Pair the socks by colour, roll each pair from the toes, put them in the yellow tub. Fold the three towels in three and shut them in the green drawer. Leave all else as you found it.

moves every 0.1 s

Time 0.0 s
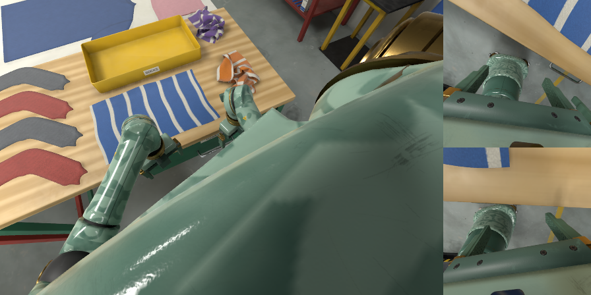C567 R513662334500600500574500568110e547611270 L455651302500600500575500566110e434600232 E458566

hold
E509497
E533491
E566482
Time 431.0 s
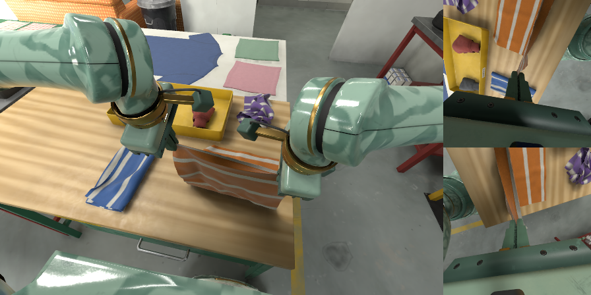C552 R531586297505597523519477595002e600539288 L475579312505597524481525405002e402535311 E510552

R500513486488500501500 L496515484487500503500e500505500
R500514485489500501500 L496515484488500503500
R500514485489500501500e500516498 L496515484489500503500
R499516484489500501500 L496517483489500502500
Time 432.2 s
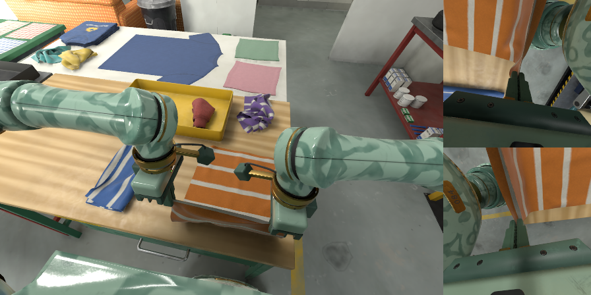C552 R528607279497599483519517597002e601561283 L472602291496598482480482404002e402550310 E510552

R500514488496500500500 L498514488494500502500
R500511490497500500500 L498511491496500501500
R500508492 L498508493497500500500
R500504495 L498504496
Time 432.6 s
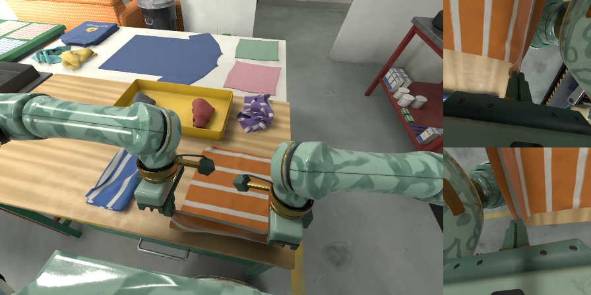C552 R528612275497598480519521596002e601566281 L471607288495597476481476405002e402554309 E510552

hold
L499500499500500501500
hold
hold
hold
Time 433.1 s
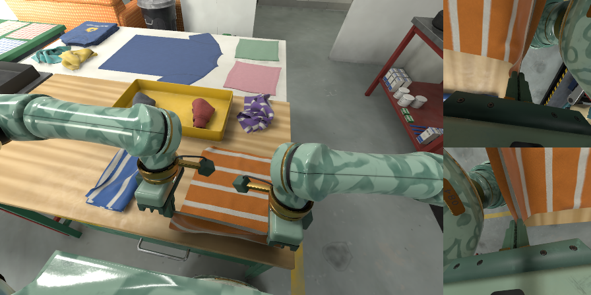C552 R528612275496598480519521596002e601566281 L471607288495597476481476405002e402554309 E510552

R503501503 L501500504499500500500
R504502508501500499500 L502502509
R505503511502500499500 L504504513498500501500e503506501
R505505513503500499500 L504505516497500501500
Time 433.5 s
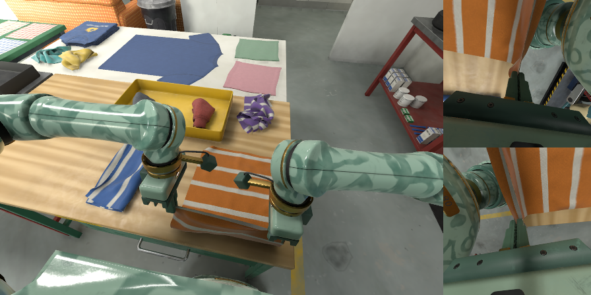C552 R529613278497598481519519596002e602566281 L473608291495596474481474405002e403555309 E510552

R506506514503500499500 L504506517497500501500
R506506513503500499500 L505507517497500501500
R506508513504500499500 L505508516497500501500
R506509514505500499500 L504510517496500501500
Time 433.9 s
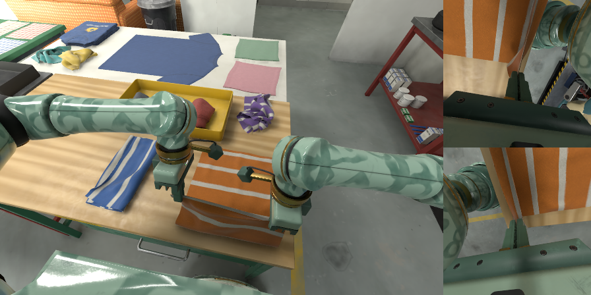C552 R531616284498599486520514597002e603568279 L475612299494595469481468407002e406557310 E510552

R506510514505500498500 L504512517496500501500
R506512515506500498500e500510494 L504514517496500501500
R506513514507500498500e500512493 L503515516496500501500
R506513512507500498500 L503516515496500501500
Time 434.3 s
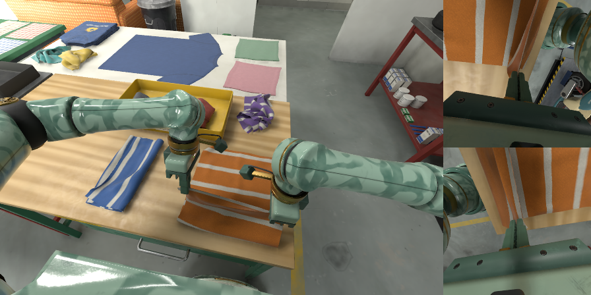C552 R533621291500600495520505598002e603572277 L477618306492592462482461410002e411561311 E510552

R504513510506500498500 L502516513497500501500
R503514509506500499500 L501516511497500501500
R503514508507500499500 L501517510497500501500
R503515507507500498500 L501517509498500501500
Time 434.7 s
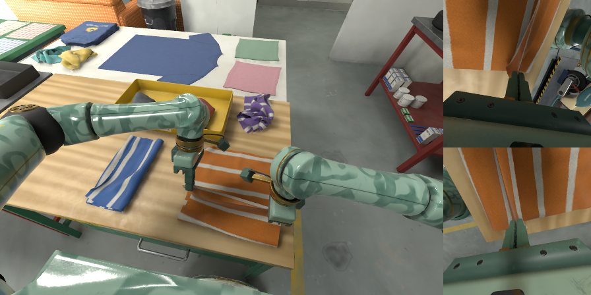C552 R534627295501600504520496598002e603576273 L479625311492590457482456412002e415565312 E510552

R503515506506500498500 L501516508498500501500
R503514505505500498500 L500515507498500501500
R502511503504500499500 L500512506499500501500
R501508502504500499500 L499509504499500501500
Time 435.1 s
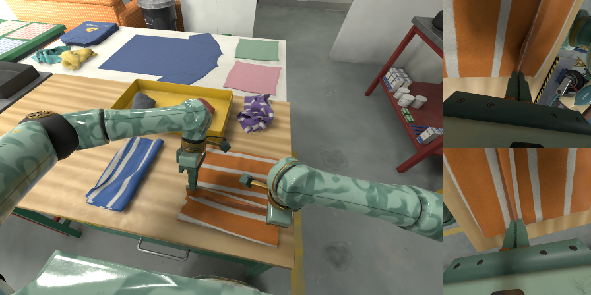C552 R535633297503599511520488597002e603580271 L480631314491588454483453413002e419568311 E510552

R502505501
L498501500
R501500499
hold
hold
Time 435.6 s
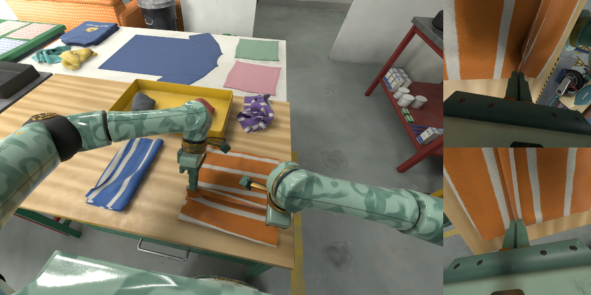C552 R535635298503599513520486597002e603581270 L480633315491588453483453414002e420569311 E510552

R501500500 L499500501
R501500501
R501500503
R501500503 L498500501
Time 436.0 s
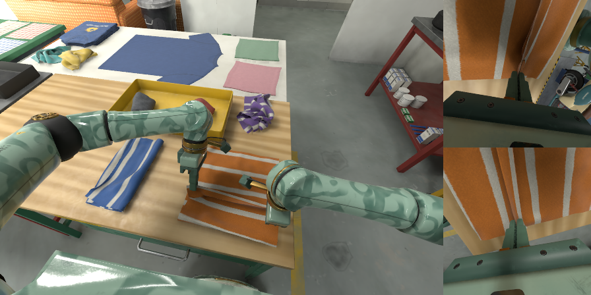C552 R535635299503599513520486597002e602581270 L480633315491588453483453414002e420569311 E510552

R501500503 L498501501
R501499503
R501499502
R501500501
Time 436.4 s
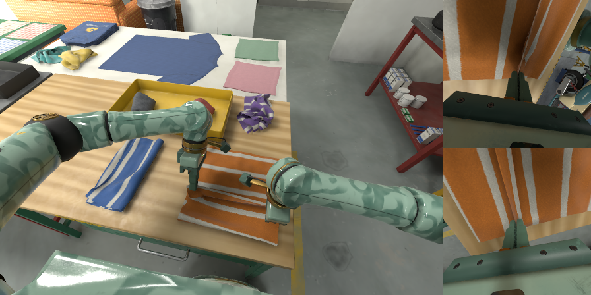C552 R535635300503599513520486597002e602581271 L480633315491588453483453414002e420569311 E510552

L499500500
hold
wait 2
R501499500500500500538 L499499500500500500538
hold
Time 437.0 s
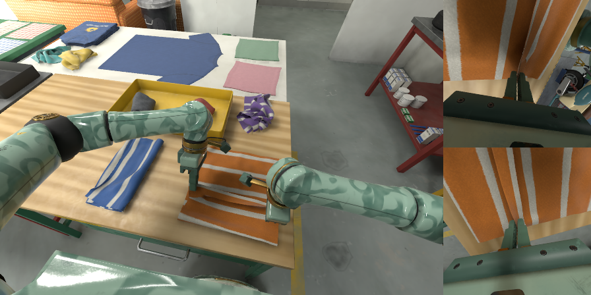C552 R536635300503599513519486597005e602581270 L480633315491588454483453414004e420569311 E510552

hold
hold
hold
hold
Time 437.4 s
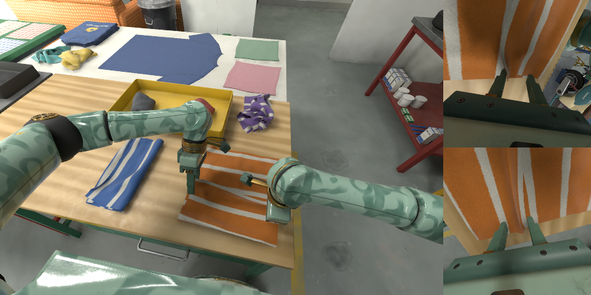C552 R536635300503599513520486597040e602581270 L479633315491588453483453414040e420569311 E510552

hold
hold
R500494502499500500500 L501497505501500500500
R500488504498500500500 L502495511503500500500
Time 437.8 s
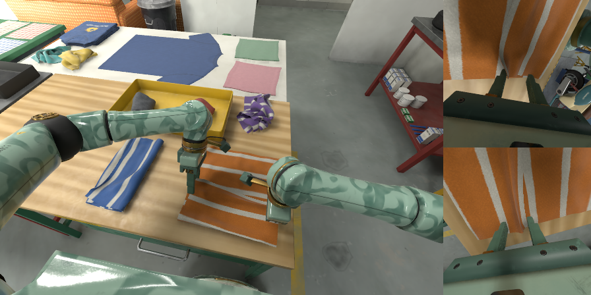C552 R536634300503599513519487597040e602580271 L479633316491588454483453414040e420569312 E510552

R501485507498500500500 L503493515504500499500
R502484509498500500500e500492506 L504492517505500499500
R502486510498500501500 L505491517506500499500
R502487513498500501500 L506490516507500499500
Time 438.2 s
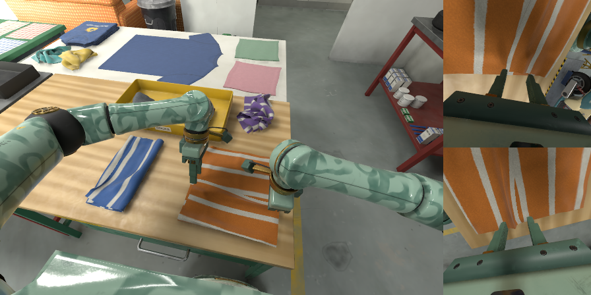C552 R536627305503599510520490598040e602576274 L481629324492592461482460410040e422566313 E510552

R503488518497500500500 L506489516508500499500
R503489521497500500500 L506488517508500498500
R503490523498500500500 L507487517509500498500
R503490524498500501500 L508487516509500498500
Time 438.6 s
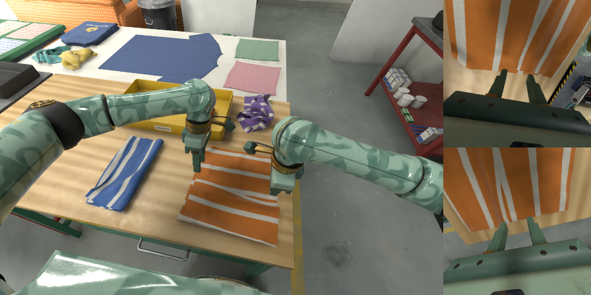C552 R538623314502600506519494598040e601572278 L484624331494596472481472406040e423563315 E510552

R504491523 L508487514509500498500e502498502
R504493521499500500500 L507489513508500499500
R502495516499500500500 L505492510506500499500
R501495512 L503493507505500499500
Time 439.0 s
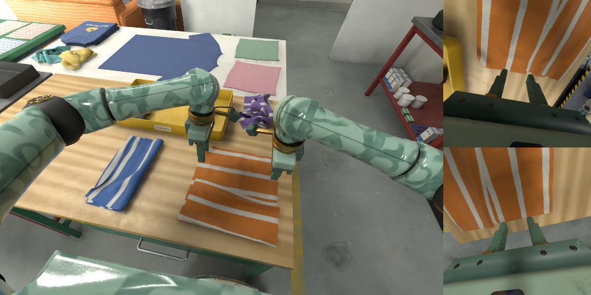C552 R539620322502600503520497598040e598569281 L487620337496598483481482403040e424562315 E510552

R501497506500500500500
L501498500
R500500500
hold
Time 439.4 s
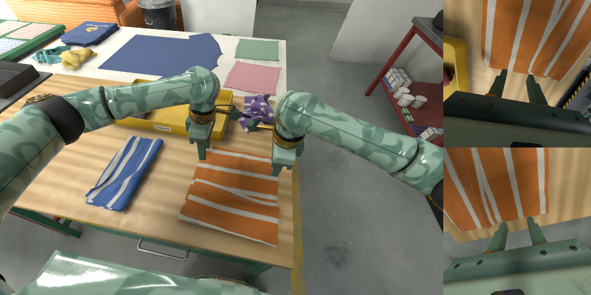C552 R540619325502600503520497598040e598568282 L488618338497599486481486403040e424561316 E510552

R499501498
R497503491 L500500501
R496505483499500500500 L501500503501500500500
R495508477498500500500 L502501504502500500500
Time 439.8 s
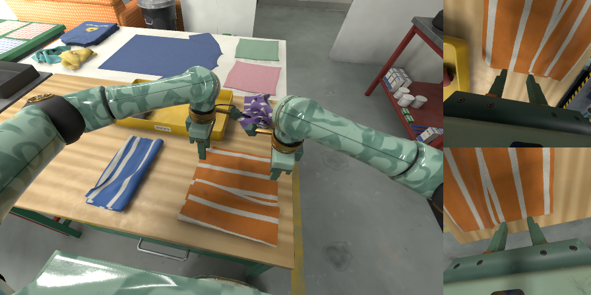C552 R539620321502600502519497598040e598569281 L488619339497599486481486403040e424561316 E510552

R494510475498500501500 L503501504502500499500
R494512475e502512491 L503501505502500499500
R495514476499500500500 L503502506503501500500
R496515480499500500500 L503502506503501500500
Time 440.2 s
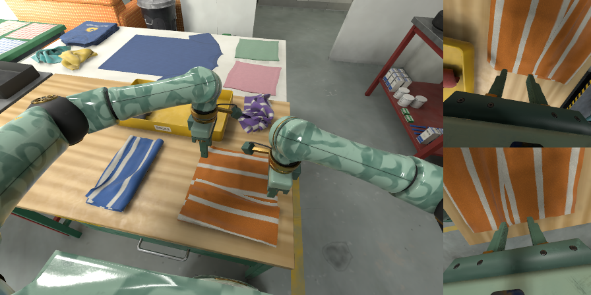C552 R536626310501600500520500598040e600574278 L490620341498599490480490403040e425562316 E510552

R496516484 L503503505
R497520486 L504504506502500499500
R498522487 L505504507503501499500
R498518490 L505504506
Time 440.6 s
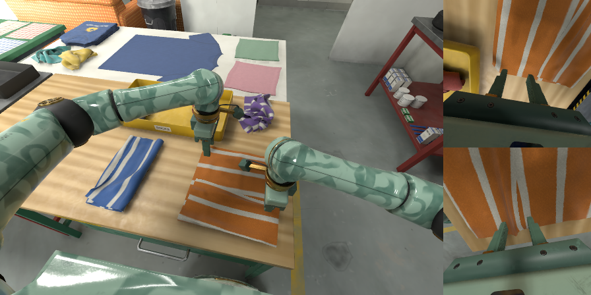C552 R535635304501600500520500598040e600579274 L491621344498600493479493402040e427564315 E510552

R499513494 L504504505502501500500
R500507500 L503504505
R501502505 L503504505
R502499510 L503503504501500499500
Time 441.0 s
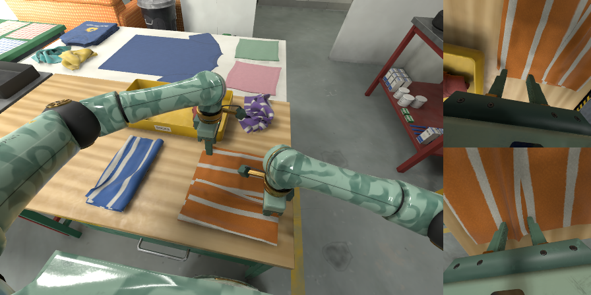C552 R535638304501600500520500598040e599581273 L493623346498600494478494403040e430565316 E510552

R503499514 L503503504502500499500
R503499517 L502504504502500500500
R503499518500500500500 L502504503
R504499519 L502504504501500500500
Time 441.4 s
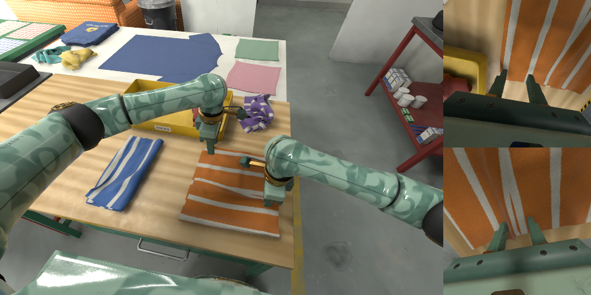C552 R536638310501600499519500598040e597580275 L494625348499600496478496402040e431566315 E510552

R504499519 L503505504502500499500
R504494521501501500500 L503506503502500499500
R506489523501502500500e496495506 L502508503502501500500
R507488523501502500500 L502508503502501500500
